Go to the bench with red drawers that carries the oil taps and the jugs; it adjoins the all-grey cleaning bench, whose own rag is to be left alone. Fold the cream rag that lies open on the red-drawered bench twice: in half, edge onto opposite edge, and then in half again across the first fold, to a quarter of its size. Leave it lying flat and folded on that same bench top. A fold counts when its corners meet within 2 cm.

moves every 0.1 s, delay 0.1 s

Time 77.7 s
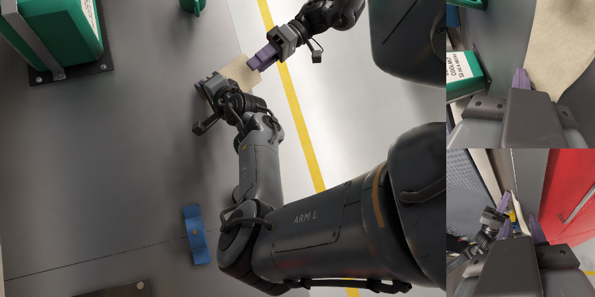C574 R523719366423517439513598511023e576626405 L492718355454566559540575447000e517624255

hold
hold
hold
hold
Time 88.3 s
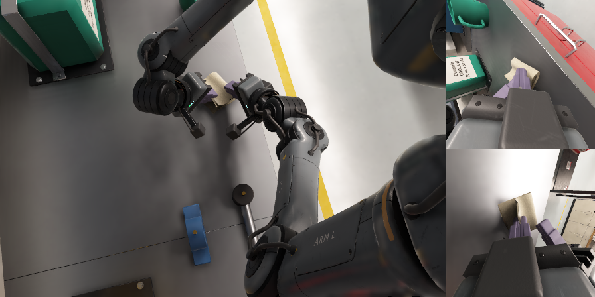C574 R500716347549579537562439548003e528625371 L510713352454567559541575447000e526626248

L498510500
L499509500
L500505501
hold
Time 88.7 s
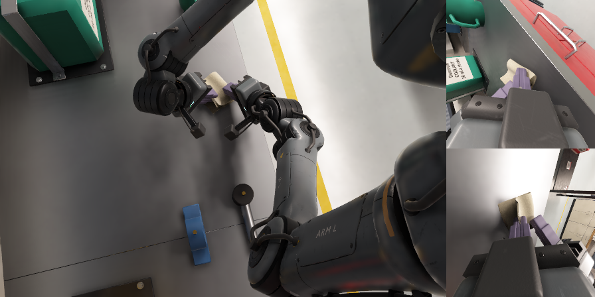C574 R500716347549579537562439548003e528625371 L509717352454567559541575447000e527627250

hold
hold
Re504501501
Re509503502
Re512504503
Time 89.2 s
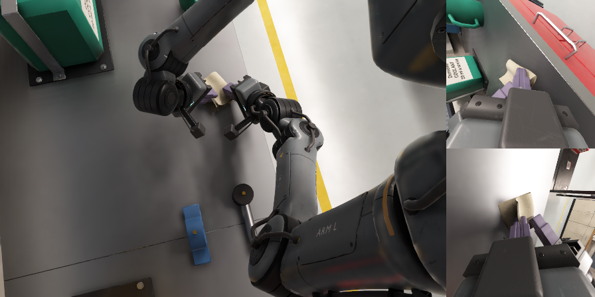C574 R499716347549579537562438548003e530626371 L509717352454567559541575447000e527627250

Re511504503
Re509503503
Re508503503
Re507502503
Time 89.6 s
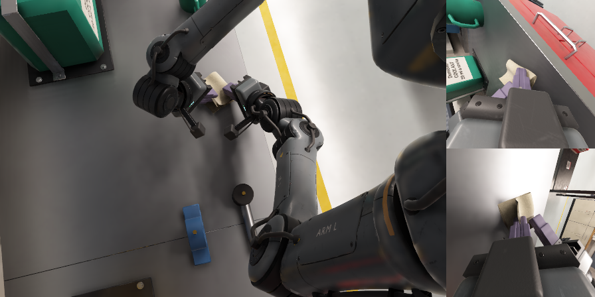C574 R499716347549579537562438548003e534627372 L509717352454567559541575447000e527627250

R500501500500499500515
R500500500500499500510
hold
R500500499
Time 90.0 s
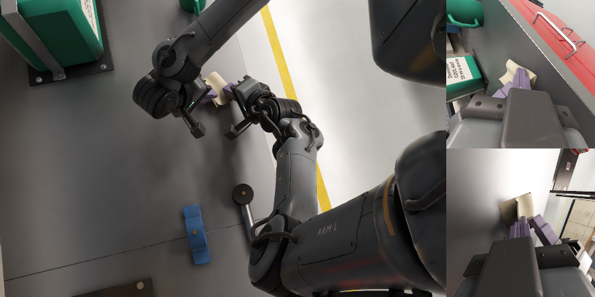C574 R499716347549579537562438549003e535627373 L509717352454567559541575447000e527627250

R498499498
R496497497
R496497497
R496496496
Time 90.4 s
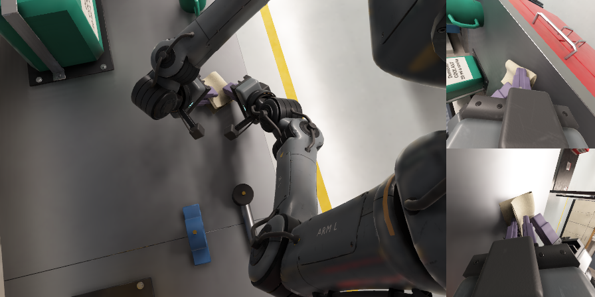C574 R498715346549579537562439549013e534627372 L509717352454567559541575447000e527627250

R495495496
R493495495500500501500
R493494495
R493493494499500501500
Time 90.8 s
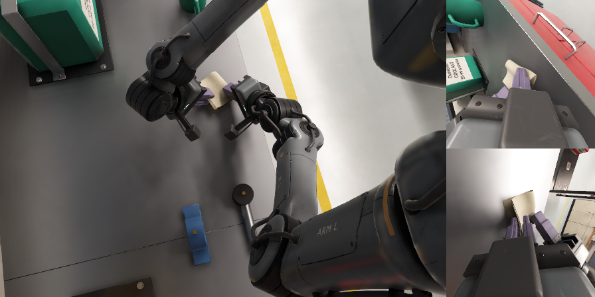C574 R496713344548579537562439549013e533626371 L509717352454567559541575447000e527627250

R492492494498500502500
R492490494497500503500
R492488494497500504500
R492486494496500505500
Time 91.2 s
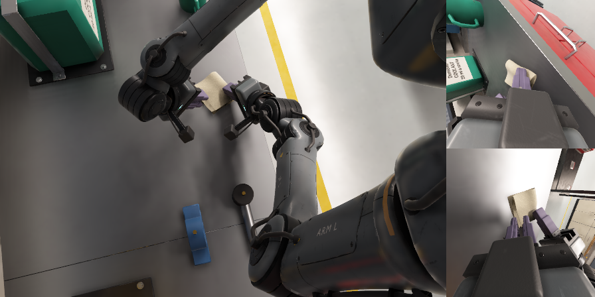C574 R492709342545582534564443551013e534627371 L509717352455567559541575447000e527627250

R492486494496500506500
R495491496497500504500
hold
hold
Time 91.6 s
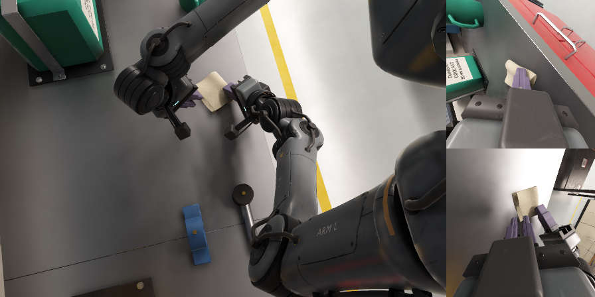C574 R490704339540587530568450554013e538628372 L509717352455567559541575447000e527627250

hold
hold
L500498500
L500495500
L500493499
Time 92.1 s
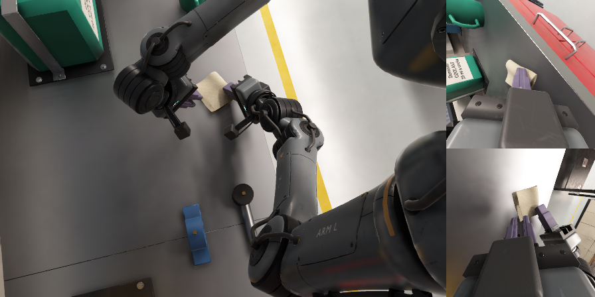C574 R490704340540587530568450554013e537628372 L509716352455567559541575447000e526627250

L501492498
L503491497
L504490495
L505489493
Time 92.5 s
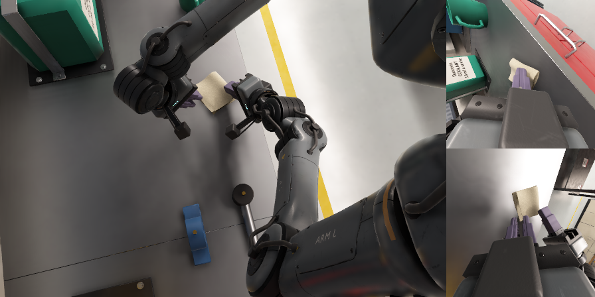C574 R490704340540587530568450554013e537628372 L510712351455567559541574447000e526626246

L507488492
L510488490
L512488489
L513489486
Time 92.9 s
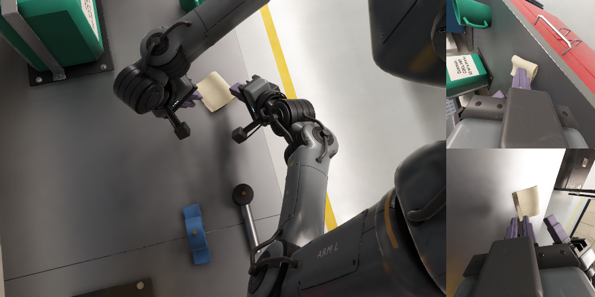C574 R490704340540587530568450554013e537628372 L514706346455567559541574447000e526624241

L513490486
L508494491
hold
hold
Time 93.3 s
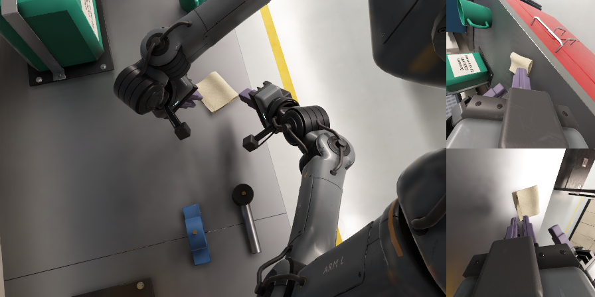C574 R490704339540587530568450554013e537628372 L518703342455567559541574447000e527624237

hold
R502502507497501504511 L503499497
R505504514493501509521 L506498493
R508505517492500510500 L509497493
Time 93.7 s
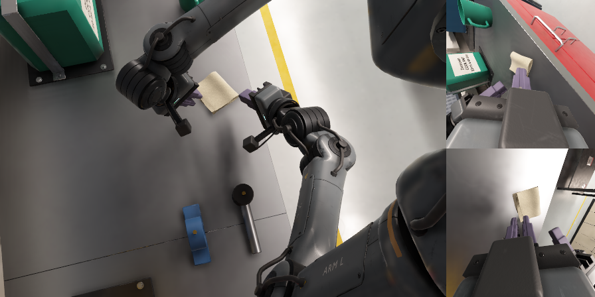C574 R490705343534591525572458555017e543630377 L519703341455567559541575447000e528623235

R506505514493499510527 L507497494
R504506513493500509500 L505498493
R505507513493500509500 L505498494
R506507512493500509500 L506498495e499499498
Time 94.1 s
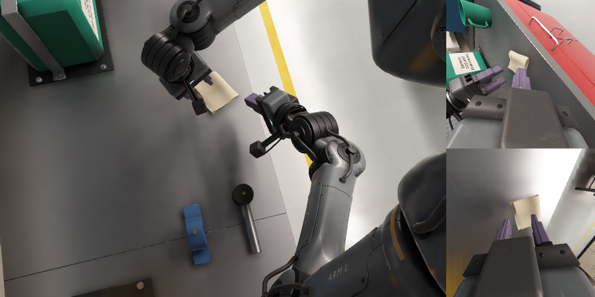C574 R493707349520597515576475560044e555631387 L522702338455567559541575447000e529623233

R505507511494500508500 L504498496
R505509511494500508500 L502498496
R506511510493500509500 L503499496
R506511509494500508500 L504499497
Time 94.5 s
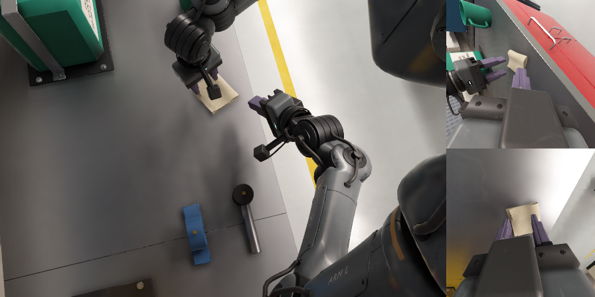C574 R496711353507600505579492561044e564630397 L523701336455567559541575447000e529622232

R504510507496500505500 L503499498
R501509503497500503500 L501499497
R501509501 L502499497
R500508500 L502499498
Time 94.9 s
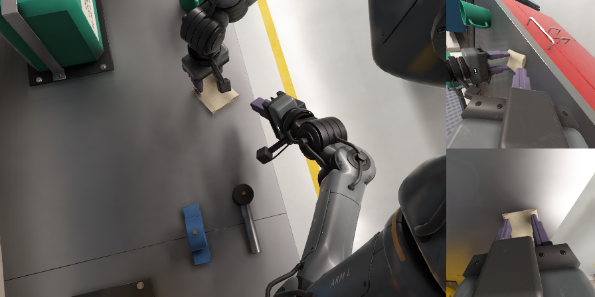C574 R497716355502600500579498562044e566629401 L525700335455567559541575447000e530622231

R499507500 L502500499
R499506500 L501500499
R500506500
hold
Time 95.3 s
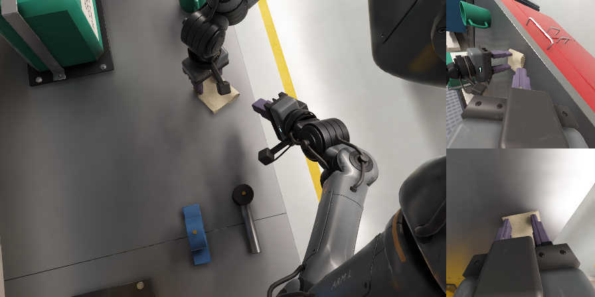C574 R496718355502600500579498562044e564629401 L525700335455567559541575447000e530622231

L500500499
hold
hold
R500499500
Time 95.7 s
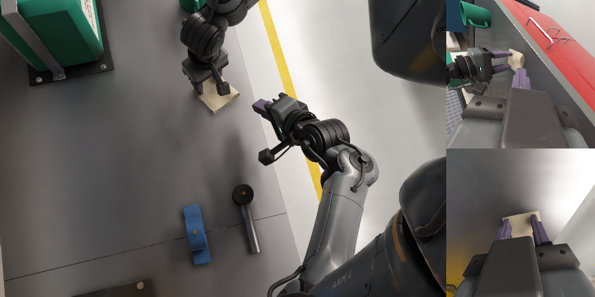C574 R496718355502600501579498562044e564629401 L525700334455567559541575447000e530622230

R500496500
R500493501
R500490501500500500514
R500487501
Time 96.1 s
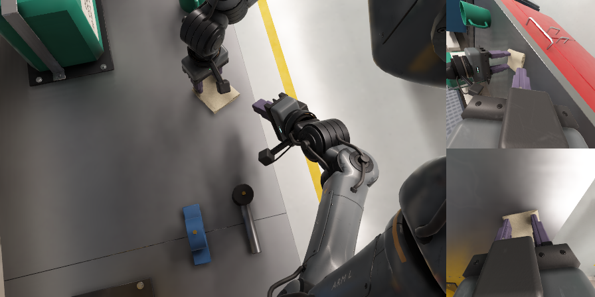C574 R496715355502600500579498562044e566629401 L525700334455567559541575447000e530622230

R500484502500500500527
R499481503
R499480503500500500534
R499480504
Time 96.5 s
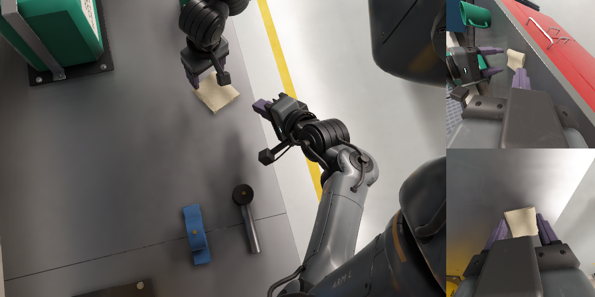C574 R496707357502600500579499562078e570628399 L525700334455567559541575447000e530622230

R499481505500500500516
R498480505500500501500
R498479505499500501500
R499478506499500501500
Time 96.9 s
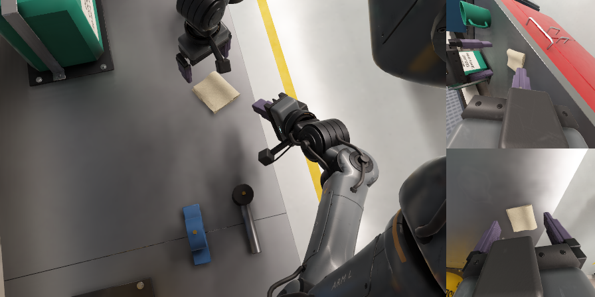C574 R495698359501600499579500562094e575628396 L525700334455567559541575447000e530622230

R499480506499500502500
R499488504
hold
hold
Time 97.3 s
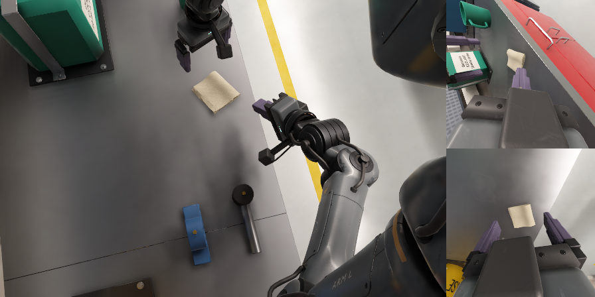C574 R495692361499600498579502562094e578627393 L525700334455567559541575447000e530622230

hold
R501496502 L503494498499500499524
R502493503499500501500 L506488495499500499540
R503492502 L506486493499500499540
R503492502499500501500 L506487494498500499540
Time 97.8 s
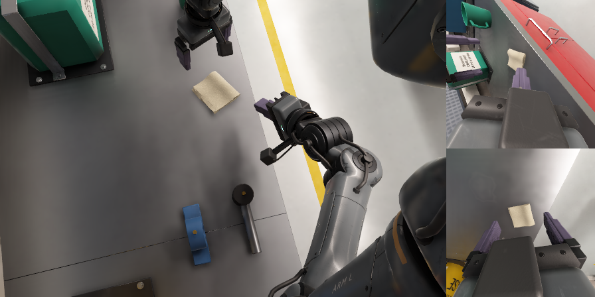C574 R496690361498600497579503562094e581627392 L527697333455568558541573446000e530621228

R502491503499500502500 L506486495498500499540
R503491503499500502500 L507486494499500499540
R503492502499500501500 L507487493499500499540
R502492502499500501500 L506487494499500499540
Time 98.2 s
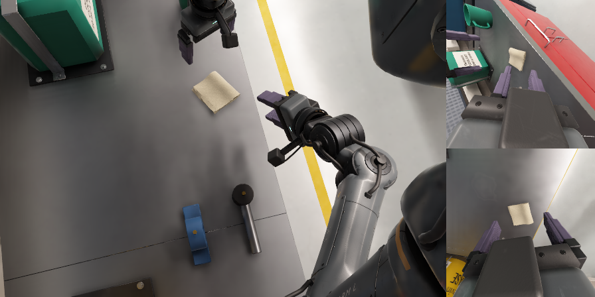C574 R497686363496600496579506562094e585625390 L530690330457570557543571445054e531619224

R502492503499500502500 L506487494499500499533e500498496
R503492503 L506488495499500499500
R502495502 L503492497
hold
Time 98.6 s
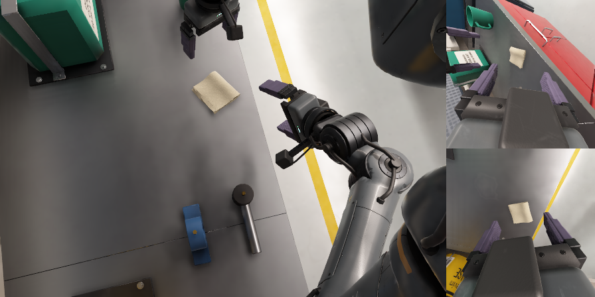C574 R498683364494600495578508562094e588625388 L532685328458572556544570443094e531618222

hold
hold
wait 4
R500500500499500500500
hold
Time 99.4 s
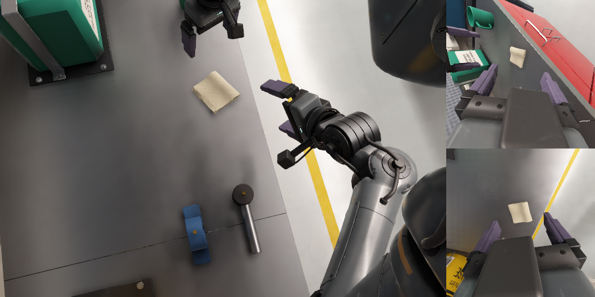C574 R498683364494600495578508562094e588624387 L532685328458572556544570443094e532619222

hold
hold
hold
hold
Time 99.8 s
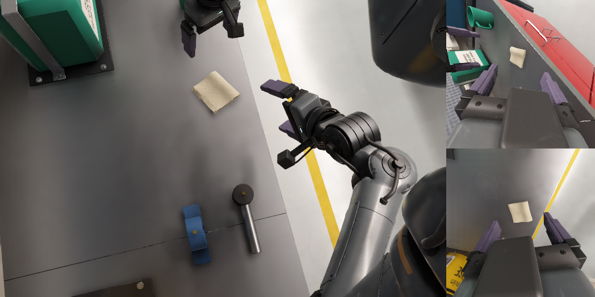C574 R498683364494600494578509561094e588624386 L532685328458572556544570443094e532619222

hold
hold
hold
hold
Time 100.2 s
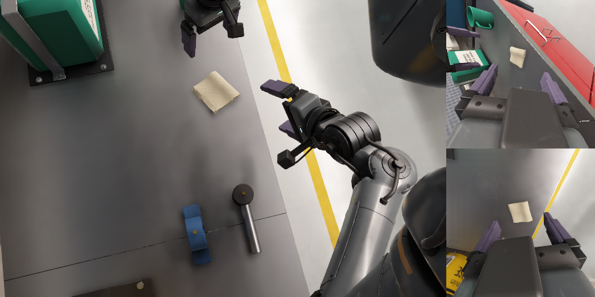C574 R498683364494600494578509561094e588624386 L532685328458572556544570443094e532619222

done
